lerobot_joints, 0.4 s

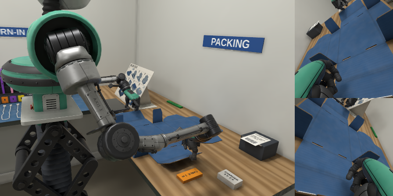R joints 15 34 -8 81 74 -78 -75, 457 -267 44, 4 8 -100, 30 95 9, 28, tips 16 17 107, 16 77 108, 6 43 74, -10 40 66, -21 39 60. L joints 12 35 -7 84 76 -77 -73, 451 272 47, 5 -9 -100, -33 94 -10, 29, tips 16 -17 107, 16 -77 107, 6 -44 74, -9 -40 66, -22 -40 60. Torso joints 370. Base. Camera -76 -847 524, 47 83 -30, 88 -48 4
{"right_j1.pos": 14.9, "right_j2.pos": 33.6, "right_j3.pos": -7.9, "right_j4.pos": 81.4, "right_j5.pos": 74.5, "right_j6.pos": -78.2, "right_j7.pos": -74.8, "right_grip.pos": 30, "right_thumb_x.pos": 16.4, "right_thumb_y.pos": 16.8, "right_thumb_z.pos": 106.6, "right_index_x.pos": 16.0, "right_index_y.pos": 76.8, "right_index_z.pos": 107.8, "right_middle_x.pos": 6.3, "right_middle_y.pos": 43.5, "right_middle_z.pos": 74.5, "right_ring_x.pos": -10.2, "right_ring_y.pos": 40.0, "right_ring_z.pos": 66.0, "right_little_x.pos": -21.2, "right_little_y.pos": 39.4, "right_little_z.pos": 59.5, "left_j1.pos": 12.5, "left_j2.pos": 35.1, "left_j3.pos": -6.7, "left_j4.pos": 83.8, "left_j5.pos": 75.7, "left_j6.pos": -76.9, "left_j7.pos": -73.2, "left_grip.pos": 30, "left_thumb_x.pos": 16.2, "left_thumb_y.pos": -16.6, "left_thumb_z.pos": 106.7, "left_index_x.pos": 16.0, "left_index_y.pos": -77.3, "left_index_z.pos": 107.5, "left_middle_x.pos": 6.2, "left_middle_y.pos": -43.6, "left_middle_z.pos": 74.2, "left_ring_x.pos": -9.5, "left_ring_y.pos": -40.5, "left_ring_z.pos": 66.1, "left_little_x.pos": -21.6, "left_little_y.pos": -39.5, "left_little_z.pos": 59.6, "t1.pos": 369.7, "forward.pos": 0.0, "left.pos": 0.0, "turn_left.pos": 0.0}

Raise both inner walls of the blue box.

{"right_j1.pos": 13.5, "right_j2.pos": 30.6, "right_j3.pos": -10.1, "right_j4.pos": 78.9, "right_j5.pos": 72.4, "right_j6.pos": -74.0, "right_j7.pos": -76.9, "right_grip.pos": 30, "right_thumb_x.pos": 16.5, "right_thumb_y.pos": 17.0, "right_thumb_z.pos": 106.4, "right_index_x.pos": 15.6, "right_index_y.pos": 76.9, "right_index_z.pos": 107.8, "right_middle_x.pos": 6.3, "right_middle_y.pos": 43.5, "right_middle_z.pos": 74.8, "right_ring_x.pos": -10.3, "right_ring_y.pos": 39.9, "right_ring_z.pos": 65.9, "right_little_x.pos": -20.8, "right_little_y.pos": 39.5, "right_little_z.pos": 59.6, "left_j1.pos": 11.3, "left_j2.pos": 32.0, "left_j3.pos": -9.1, "left_j4.pos": 81.1, "left_j5.pos": 73.5, "left_j6.pos": -72.8, "left_j7.pos": -75.4, "left_grip.pos": 30, "left_thumb_x.pos": 15.7, "left_thumb_y.pos": -16.6, "left_thumb_z.pos": 106.7, "left_index_x.pos": 15.9, "left_index_y.pos": -77.5, "left_index_z.pos": 107.5, "left_middle_x.pos": 6.2, "left_middle_y.pos": -42.7, "left_middle_z.pos": 73.5, "left_ring_x.pos": -9.5, "left_ring_y.pos": -40.5, "left_ring_z.pos": 65.4, "left_little_x.pos": -21.4, "left_little_y.pos": -39.5, "left_little_z.pos": 59.7, "t1.pos": 369.8, "forward.pos": -0.3, "left.pos": 0.0, "turn_left.pos": 0.0}
